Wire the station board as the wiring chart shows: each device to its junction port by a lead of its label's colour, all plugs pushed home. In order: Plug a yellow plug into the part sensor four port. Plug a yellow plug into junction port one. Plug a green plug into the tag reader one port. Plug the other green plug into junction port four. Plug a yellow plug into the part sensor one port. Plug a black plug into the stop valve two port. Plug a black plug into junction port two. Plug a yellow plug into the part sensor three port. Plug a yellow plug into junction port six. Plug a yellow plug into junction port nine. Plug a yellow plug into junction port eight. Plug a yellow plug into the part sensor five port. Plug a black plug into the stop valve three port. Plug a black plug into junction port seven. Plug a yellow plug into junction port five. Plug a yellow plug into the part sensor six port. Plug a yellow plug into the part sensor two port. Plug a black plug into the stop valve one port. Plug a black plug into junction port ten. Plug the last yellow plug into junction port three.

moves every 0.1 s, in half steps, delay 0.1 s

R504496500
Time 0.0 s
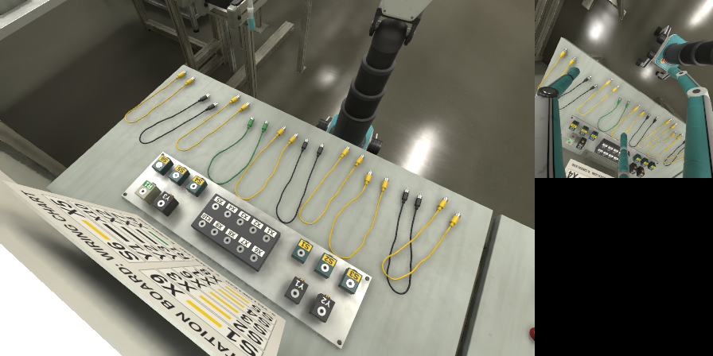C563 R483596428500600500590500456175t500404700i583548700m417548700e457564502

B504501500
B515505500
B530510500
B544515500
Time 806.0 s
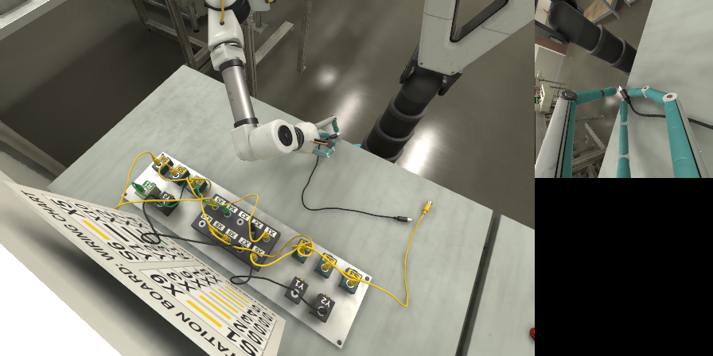C563 R542664370561562550452579461022t500478699i514507700m487507699e473586414

hold
hold
hold
R495496508500516500500
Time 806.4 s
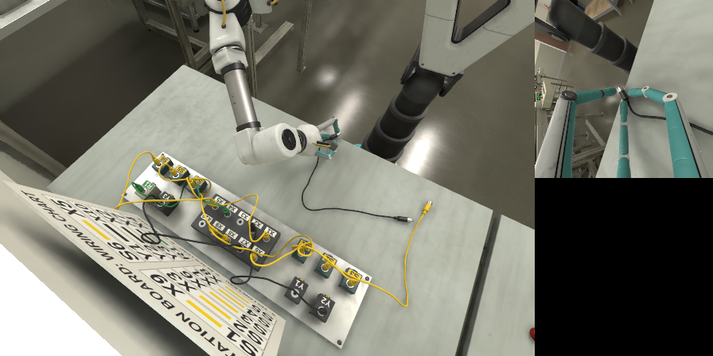C563 R543664370560562551453579460022t500478699i514507700m487507699e473586412

R492494517500530500500
R488498521500538500500
R488502519498536500500
R493510511
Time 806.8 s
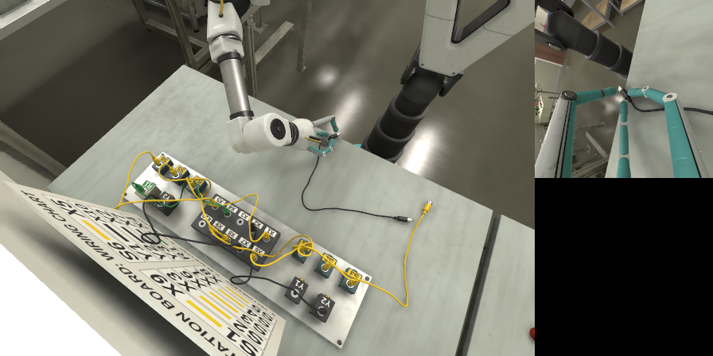C563 R541664372567562541447579468022t500478699i514507700m487507699e472585420

R497512506500512500500
R504514502
R504510500
R504508500
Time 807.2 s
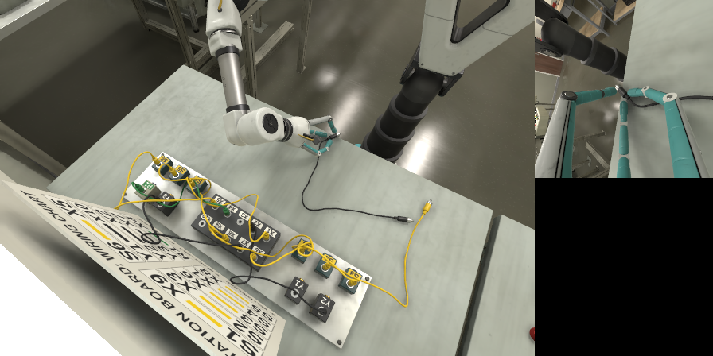C563 R541666372570562535445579472022t500478699i514507700m487507699e472585426

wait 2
Ri500501500
Ri500502500
Ri500503500m499502501
hold
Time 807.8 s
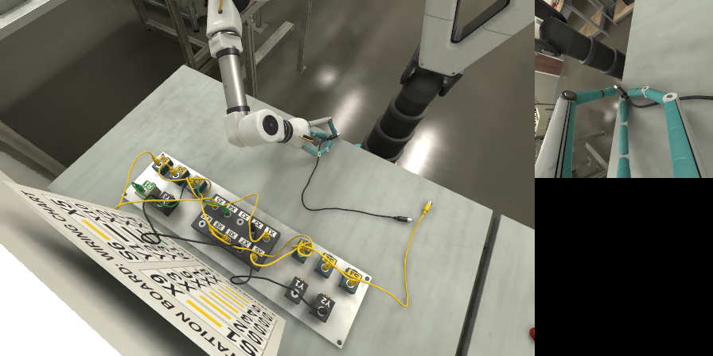C563 R541667372570562535445579472022t500478699i513507699m487507699e472585426

Ri500504500m498503501
Ri495500501m504499501
Rm504500501
Ri496499501m505500501
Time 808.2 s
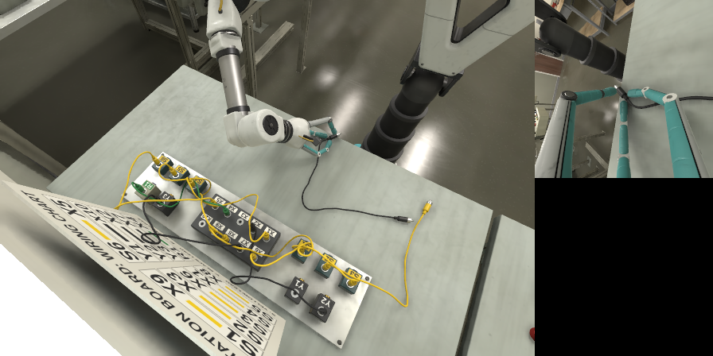C563 R541667372570562535445579472020t500478699i511507700m488507700e472585426

Ri496498500m506499500
Ri495496500m507498499
Ri495495499m508497497
Ri494495497m506498497
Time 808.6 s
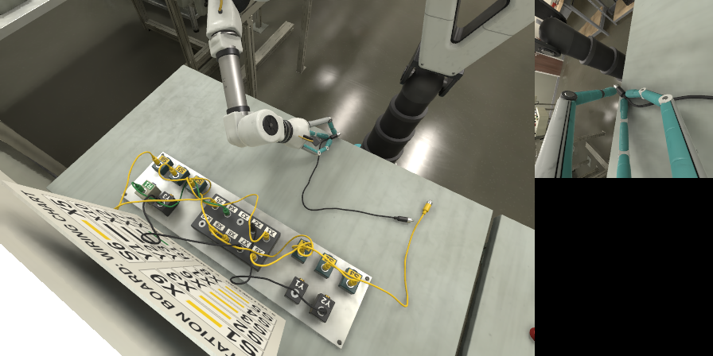C563 R541667372570562535445579472016t500478699i509504701m492505701e472585426

Ri495499498m505498498
Ri495502498m504499498
Ri495505498m504500498
Ri495505498m504501498
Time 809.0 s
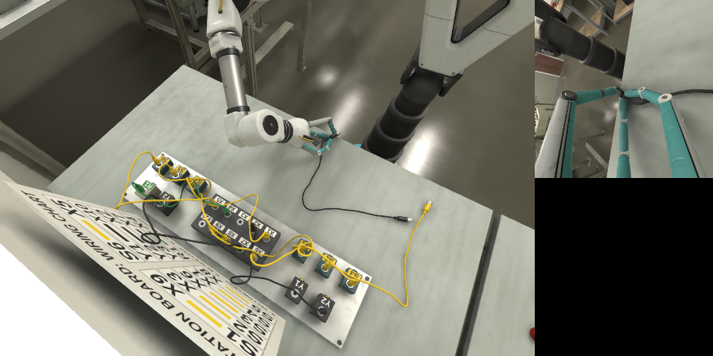C563 R541667372570562535445579472015t500478699i509504700m492504700e472585426

Ri495504498
hold
hold
Ri498495501m504497500
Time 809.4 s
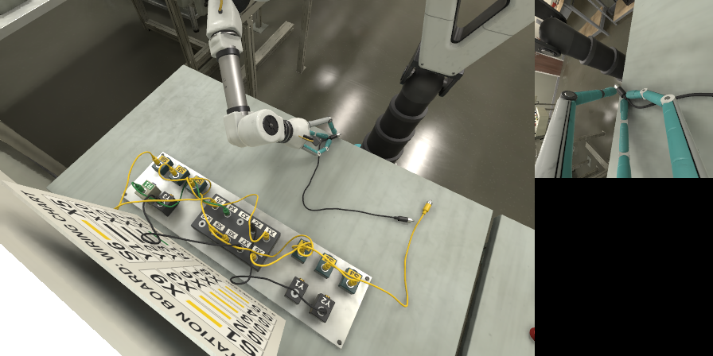C563 R541667372570562535445579472017t500478699i509507699m491506700e472585426

Ri499494501m503497501
Ri499493501m503497501
Ri495495499m506497499
Ri491498497m508497497
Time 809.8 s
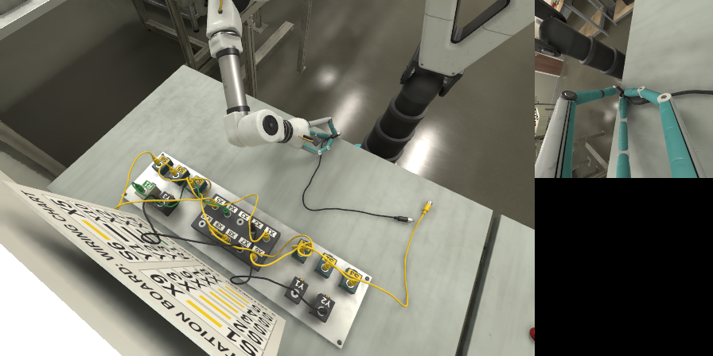C563 R541667372570562535445579472015t500478699i510501701m492503701e472585426

Ri490502497m507500497
hold
Ri496504498m503501498
Ri495505498m505501498
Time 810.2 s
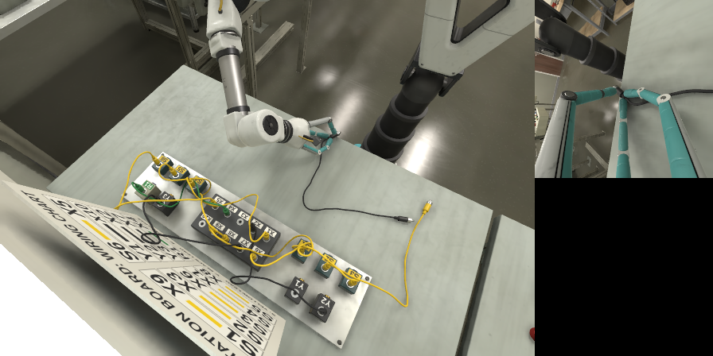C563 R541667372570562535445579472014t500478699i508503700m491504701e472585426

Ri494505498m507500497
Ri492502498m510499497
Ri490499497
Ri491498497m510499497
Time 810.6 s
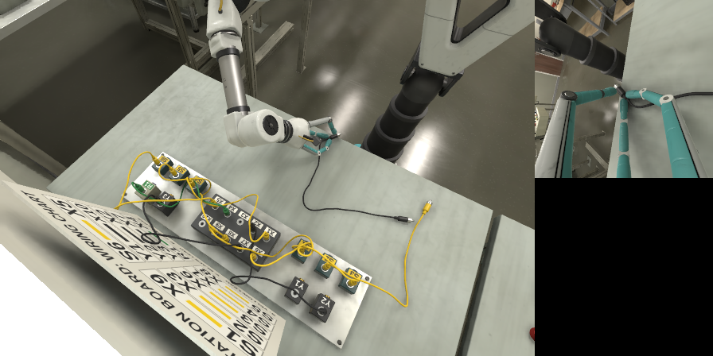C563 R541667372570562535445579472016t500478699i508506700m492505700e472585426

hold
R502492498e498490500
R501478492
R500458482493498505500
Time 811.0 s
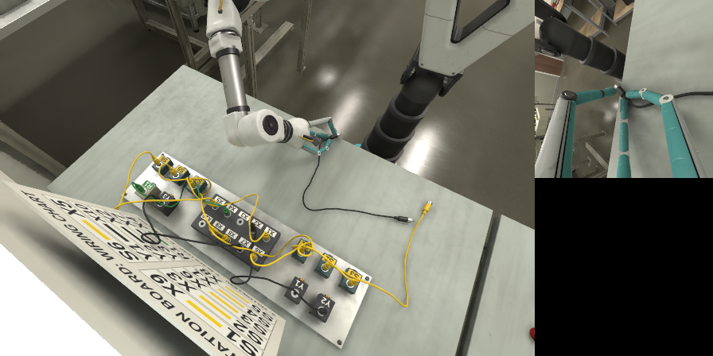C563 R541667372570562535445579472015t500478699i508506700m492505700e472585426

R501438474485492513500
R501424468476486520500
R500418462472484523500
R498422458469482525500
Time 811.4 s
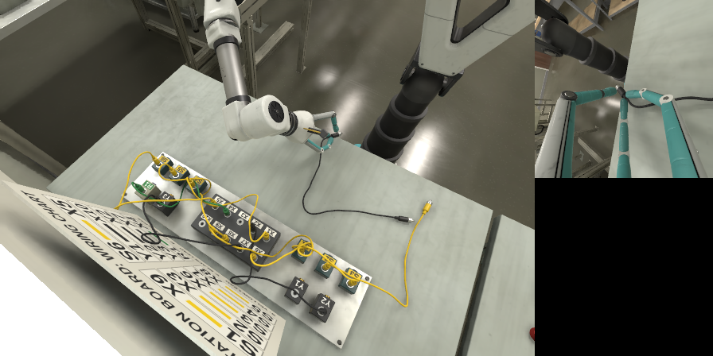C563 R540658367564570532441571462015t500478699i508506700m492505700e471581426

R493430451469482525500
R492438445469482525500
R490446437470482523500
R489450433467482525500e499468472
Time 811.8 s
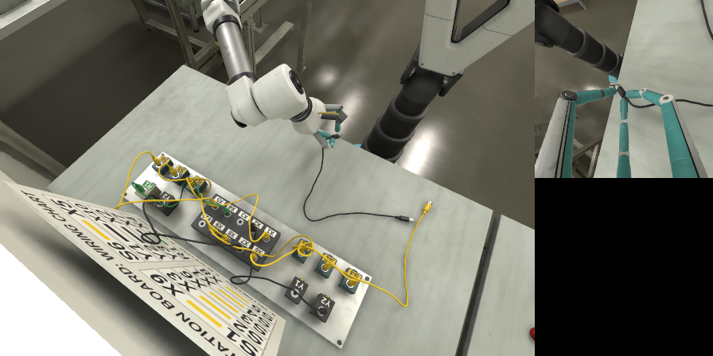C563 R537647358550583524437554445015t500478699i508506700m492505700e471575423

R489456431467482525500e499468470
R487460430467482525500e501468470
R487466428469482525500
R487466428467484525500
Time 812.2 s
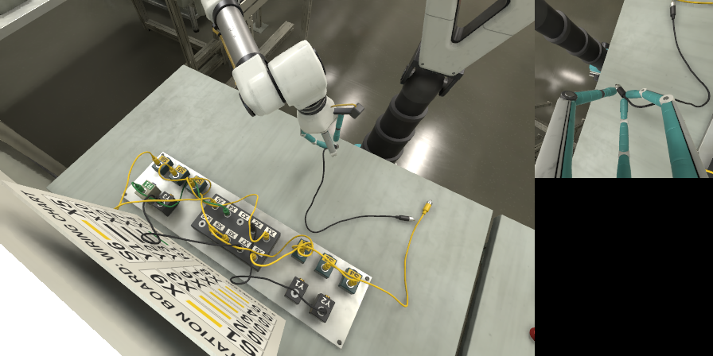C563 R534641345535593512437533429015t500478699i508506700m492505700e471570417

R487470426467484525500
R489470429467484527500
R489472429467482527500
R491470429467482527500
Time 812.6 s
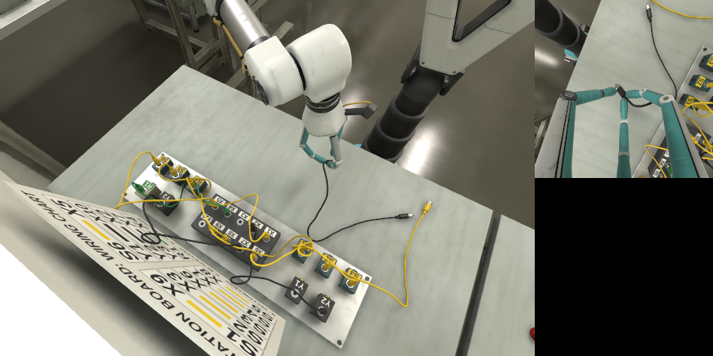C563 R530636332521598497442510419015t500478699i508506700m492505700e471566411

R491470429467482525500
R491468427467482525500e504476478
R491470429467482525500
R493470429467482525500
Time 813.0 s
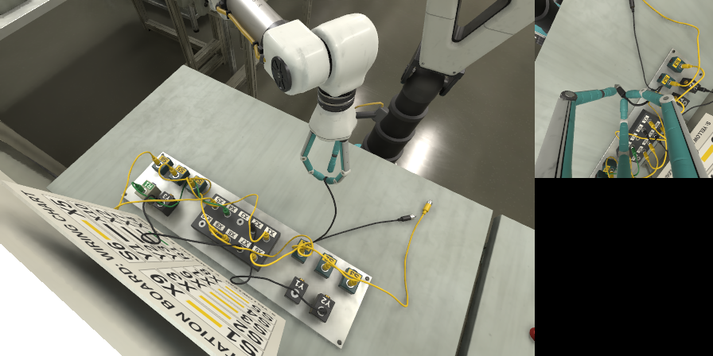C563 R527632318507598480451486414015t500478699i508506700m492505700e472563406

R491470429467484525500
R491472429467484525500
R491474427467484527500
R489476427467482527500
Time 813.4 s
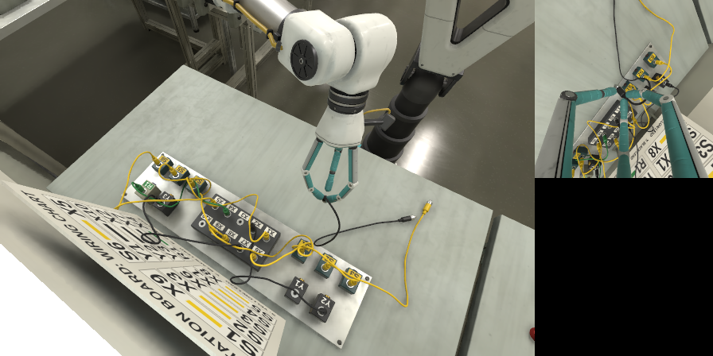C563 R525627305497592462463464414015t500478699i508506700m492505700e473560402

R487478426467482527500
R484482424470484523500
R480488420474486519500
R474496415480490514500
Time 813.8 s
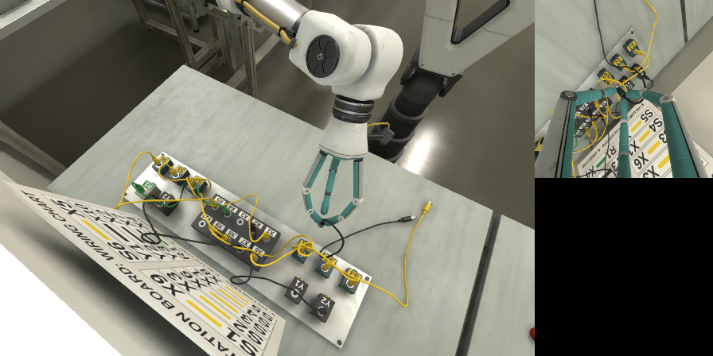C563 R521623290488583445478444420015t500478699i508506700m492505700e474559399

R471504411e510506465
R467516408
R465528408
R464544416
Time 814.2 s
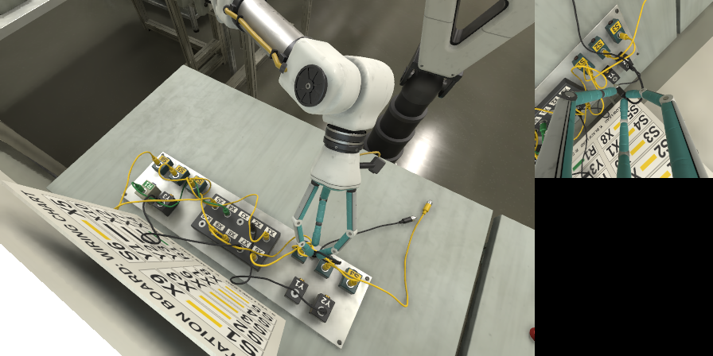C563 R516624275487579440484438423015t500478699i508506700m492505700e476560392

R467562428
R473570449
R483570470
R491558487
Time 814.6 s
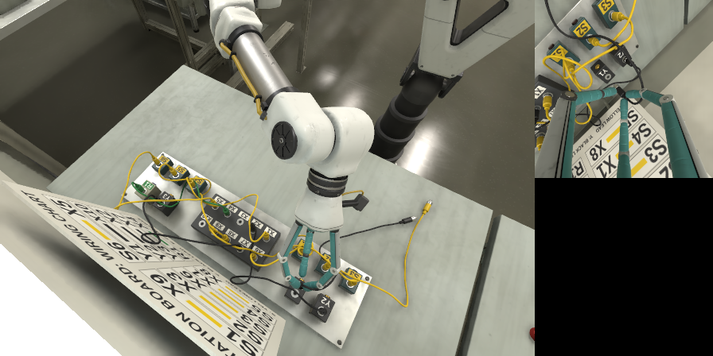C563 R510635263487579440484439423015t500478699i508506700m492505700e479565385

R498542498
R502528500
R502514500
R504508500
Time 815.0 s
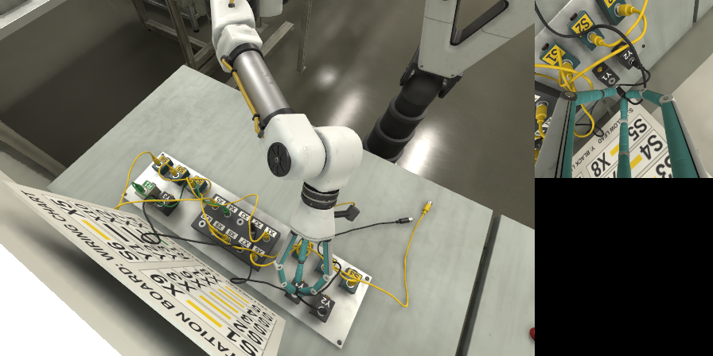C563 R509643262487579440484438423015t500478699i508506700m492505700e479570383

hold
hold
hold
hold
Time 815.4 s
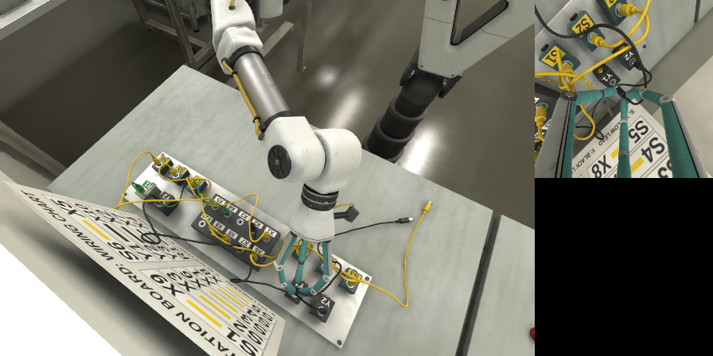C563 R509643262487579440484438423015t500478699i508506700m492505700e479570383

hold
hold
R504496502
hold
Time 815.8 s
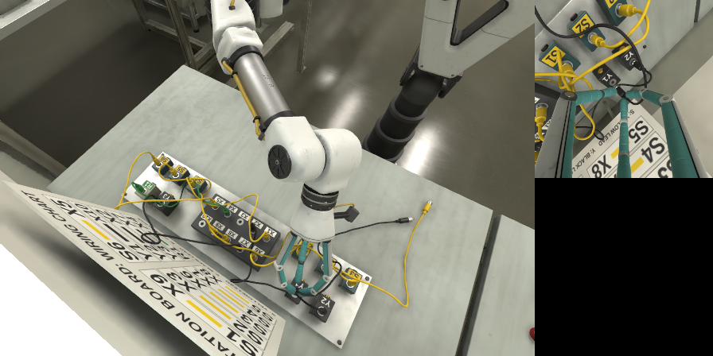C563 R509643262487579440484438423015t500478699i508506700m492505700e479570383

hold
R502496500
hold
hold
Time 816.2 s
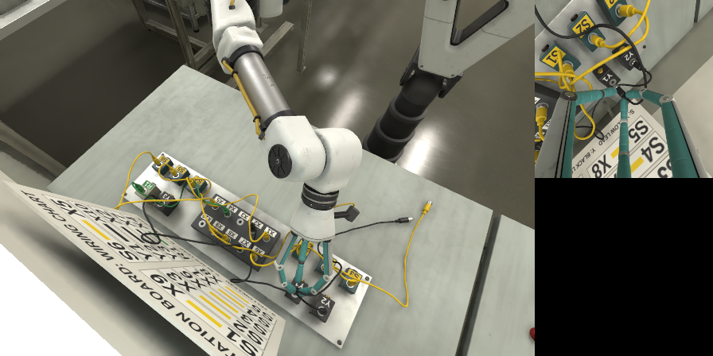C563 R509643262487579440484438423015t500478699i508506700m492505700e479570383

hold
hold
hold
hold
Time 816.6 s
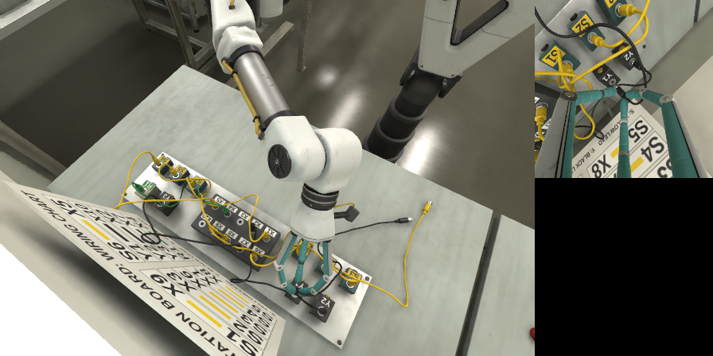C563 R509643262487579440484438423015t500478699i508506700m492505700e479570383

hold
hold
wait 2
R504496504
R505496509
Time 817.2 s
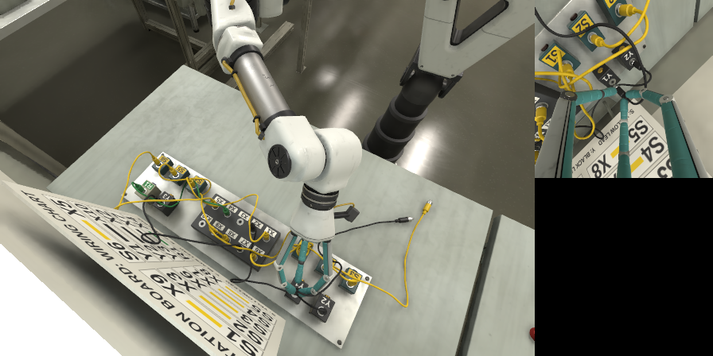C563 R509643262487579440484438423015t500478699i508506700m492505700e479570383

R507494513
R509494515
R507496511
hold
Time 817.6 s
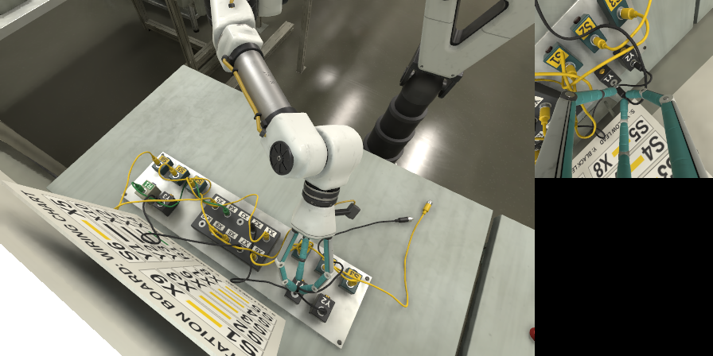C563 R510643263487579440484438423015t500478699i508506700m492505700e479570384

R506498503
hold
hold
hold
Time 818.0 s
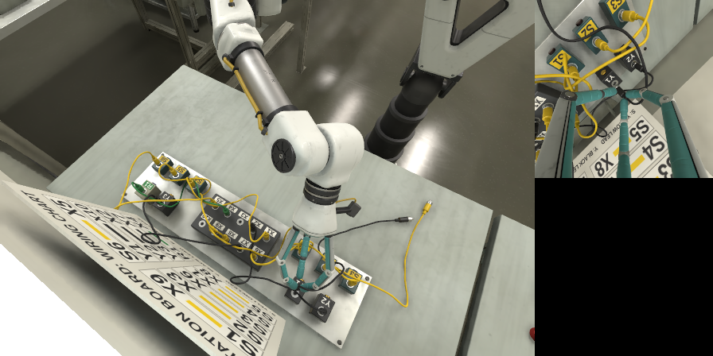C563 R510643264487579440484438423015t500478699i508506700m492505700e478570385

hold
hold
hold
hold
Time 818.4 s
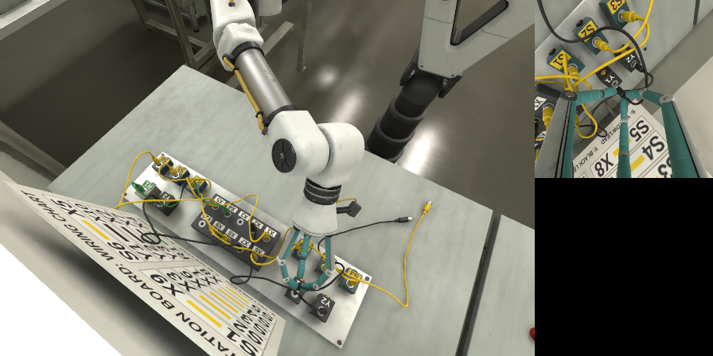C563 R510642264487579440484438423015t500478699i508506700m492505700e478570385

hold
hold
R502498500i496496499m504497499
R500500496498502500500i495495499m505496499
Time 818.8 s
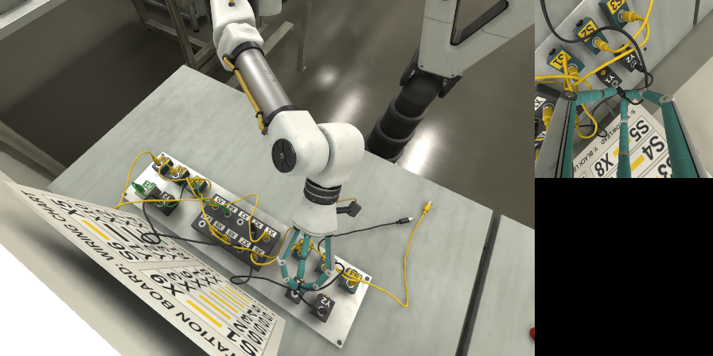C563 R510642264487579440484438423015t500478699i508506700m492505700e478570385

R499500492
R499502490496504500500i493498498m507497498
R499502488496504500500i490500497m509499497
R499504492i490501497m510501497
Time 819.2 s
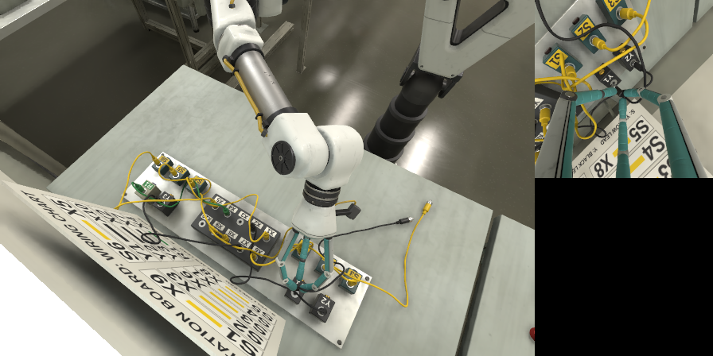C563 R510643262486578439483437424014t500478699i509502700m492502701e479570384

R500504496
R500504498
R502506500
R504506500
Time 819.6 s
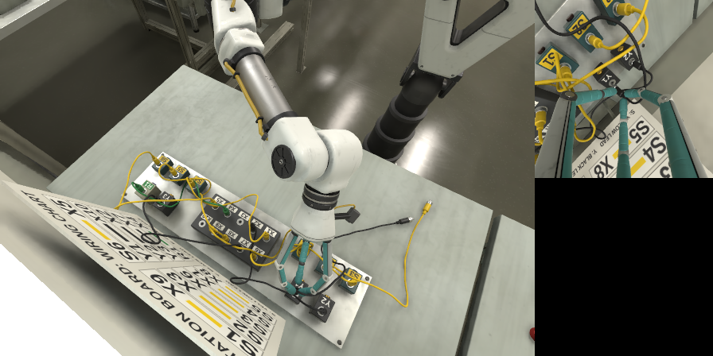C563 R509644261486577438481437425014t500478699i508503700m492504701e479571383

hold
R504502500
R504502502
hold
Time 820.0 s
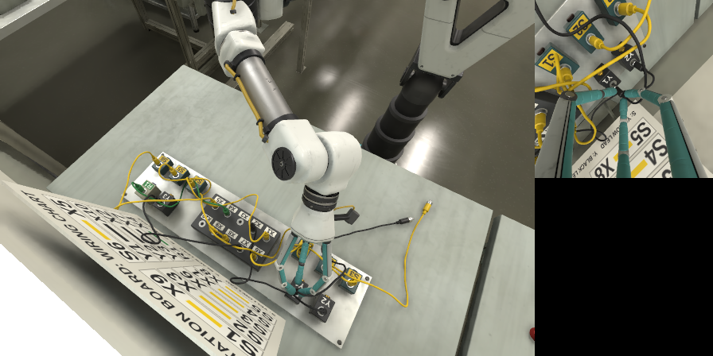C563 R509645261486577438481437425014t500478699i508503700m492504701e479571383

R502502500
R502502500
hold
R502504502
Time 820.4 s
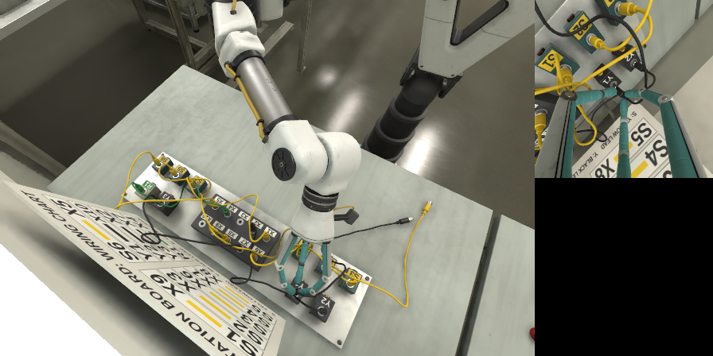C563 R509645261486577438482436425014t500478699i508504700m492505701e479572383

R502506502
hold
R502498500
hold
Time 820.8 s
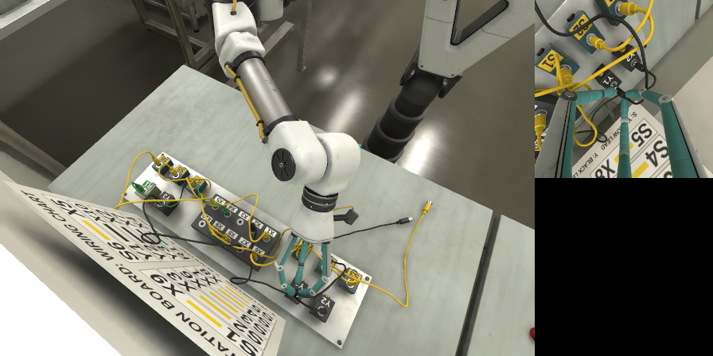C563 R509646261486577438482436425015t500478699i508505701m492506701e479572383

hold
hold
R504498502
hold
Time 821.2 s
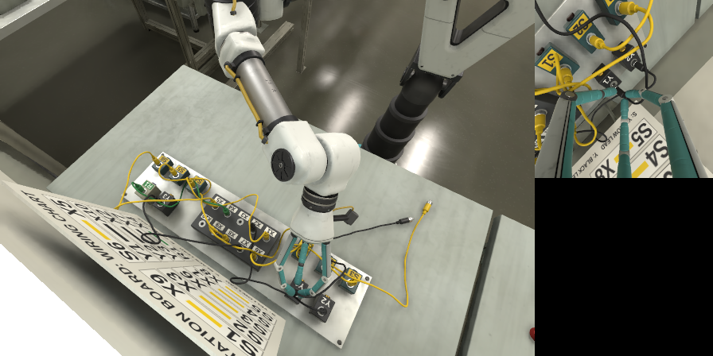C563 R509646261486577438482436425015t500478699i508505701m492506701e479572383

hold
hold
R502498500
hold
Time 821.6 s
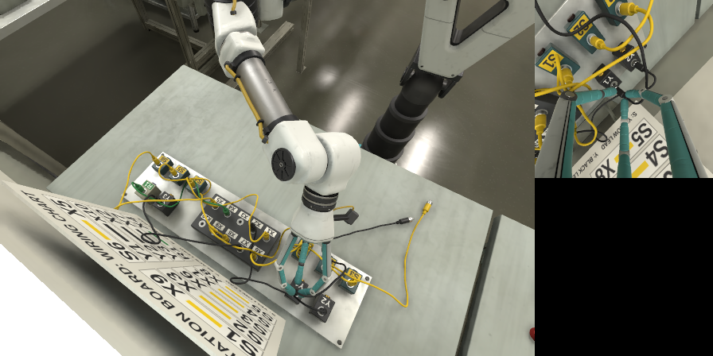C563 R509646261486577438482436425015t500478699i508505701m492506701e479572383

R502496500
R504494500
R506492499
R506492497
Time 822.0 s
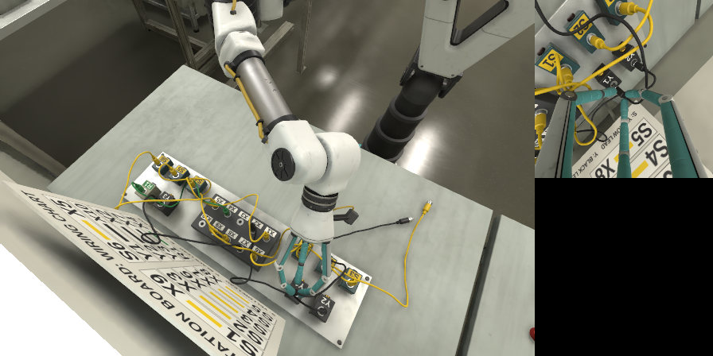C563 R509645261486577438481437425015t500478699i508504701m492506701e479572383

R506494497
hold
hold
R504498500
hold
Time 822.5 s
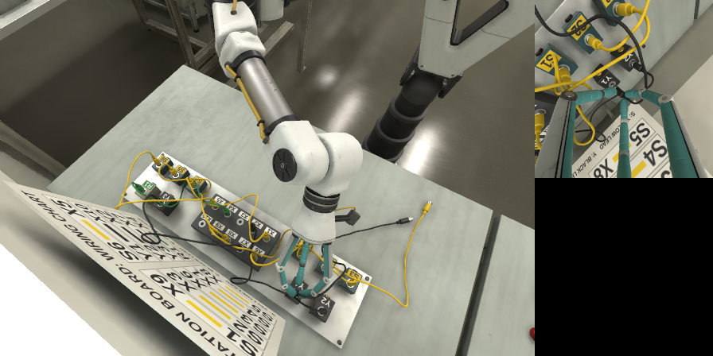C563 R510645261486577438481437425015t500478699i508504700m492505701e479571383

hold
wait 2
R504498498
hold
R506498499
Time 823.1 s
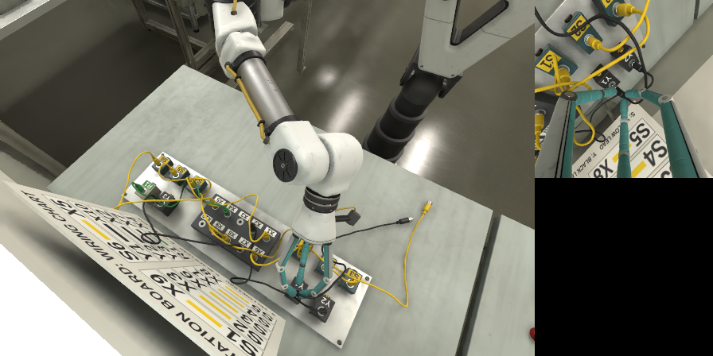C563 R510645261486577438482437425015t500478699i508504700m492505701e479572383

R506500501
R504502500
hold
R502502500
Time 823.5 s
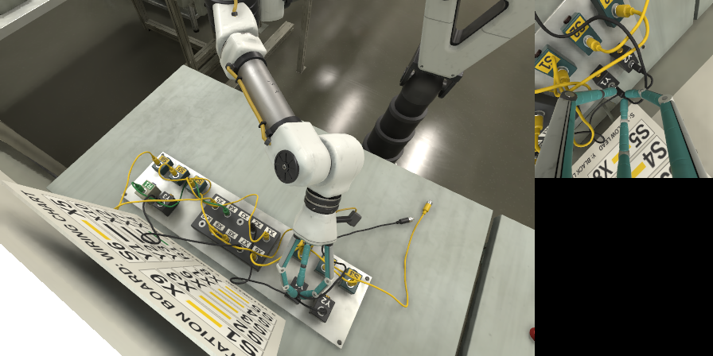C563 R510645260486577438482437425015t500478699i508504700m492505701e480572382

R504502500
R504504500
hold
R502504500
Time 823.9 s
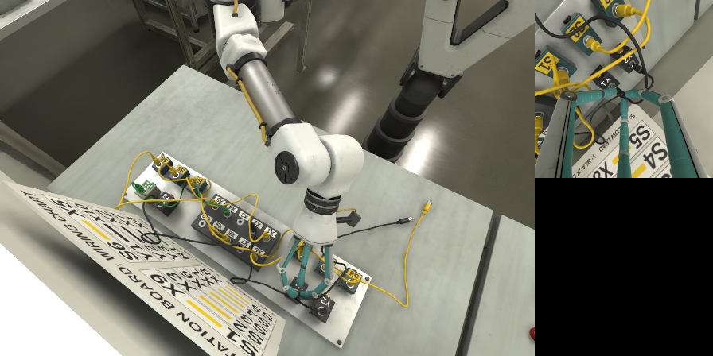C563 R510646260486577438482436425015t500478699i508504700m492506701e480572382

R502504502
R502506502
R502506502
R502498500
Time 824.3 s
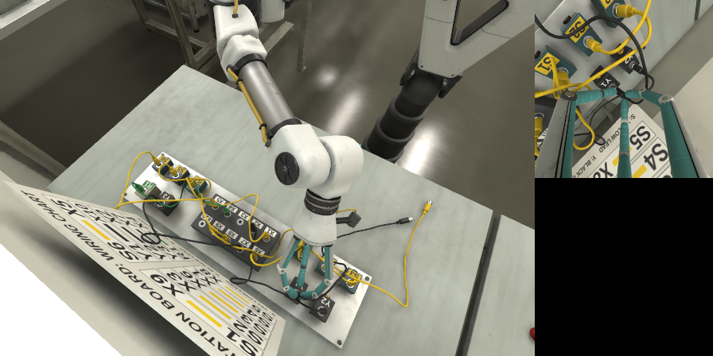C563 R510646260486577438482436425015t500478699i508505701m492506701e480572382

hold
R502496500
hold
hold
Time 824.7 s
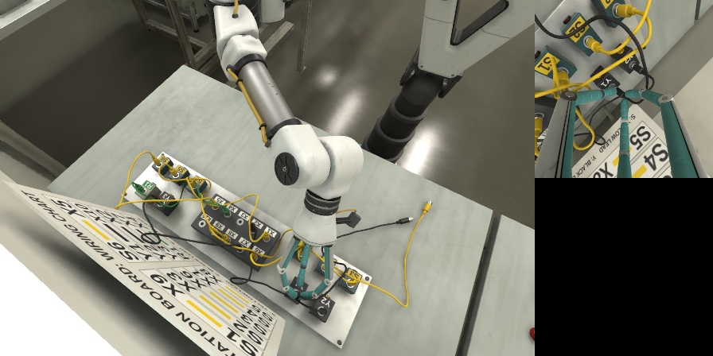C563 R510646260486577438482437425015t500478699i509504701m492506701e480572382

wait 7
R500500504
R499502506
R497504506
R499506506
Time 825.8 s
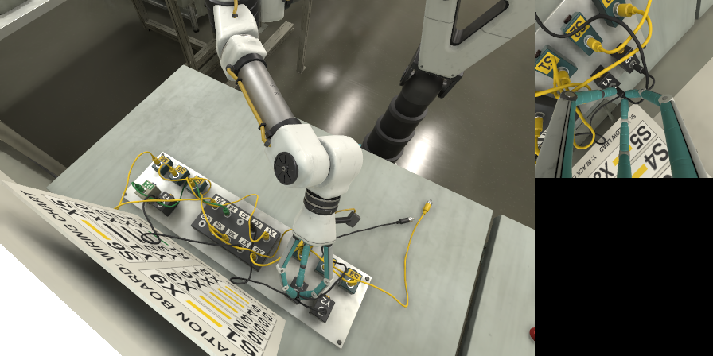C563 R510646260486577438482436425015t500478699i509505701m492506701e480572382

R499508506
R501510506
R501510506i492497497
R502510504
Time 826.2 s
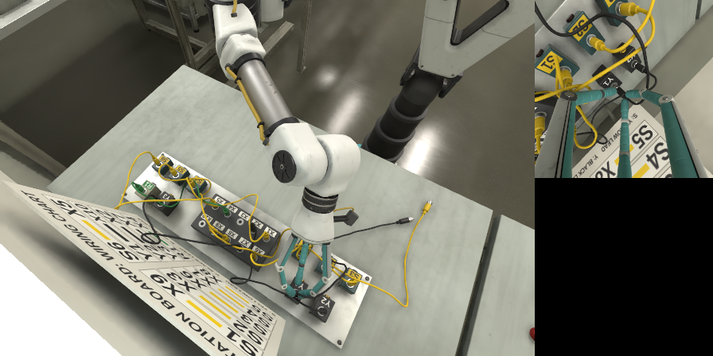C563 R509647261486577438482436425016t500478699i508505701m492507701e479573383

hold
Ri492498498m508496497
hold
Ri493498498
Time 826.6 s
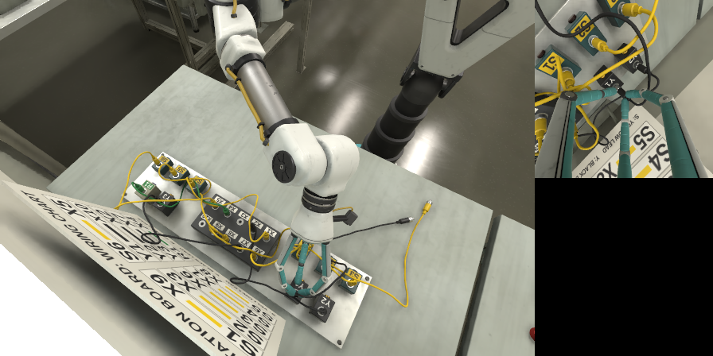C563 R509648261486577438482436425015t500478699i509506700m493507700e479573383

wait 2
R502504502
R500506502
R500508504
R500512504
R502512504
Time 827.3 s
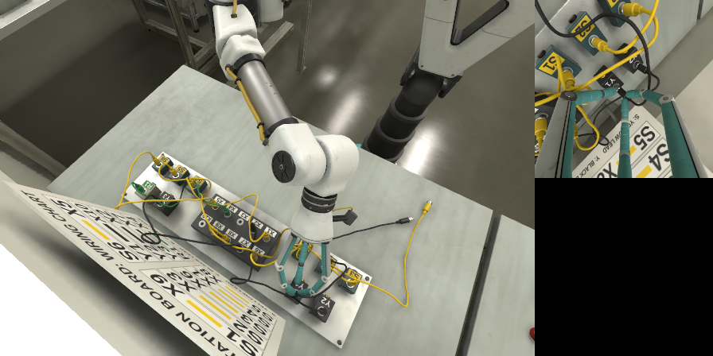C563 R509648261486577438482436425016t500478699i509506701m493507700e479573384

R502514504
hold
R502514504
hold
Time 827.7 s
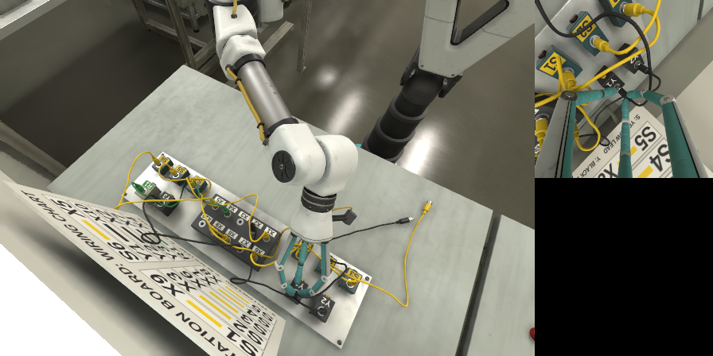C563 R509648262486577437482436426017t500478699i509508701m493508700e479573384

hold
hold
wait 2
R500514504
R500516504
